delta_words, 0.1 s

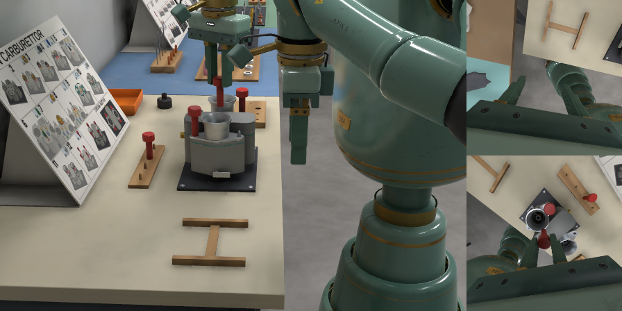R -27 329 1106, 0 100 0, -80 0 60, 24. L 90 335 802, 0 100 0, 6 0 100, 72. Base. Camera 529, 0 40 92, 100 1 0

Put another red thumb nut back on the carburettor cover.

R right 17 up 1 near 12 ccw 8 close 6 L right 0
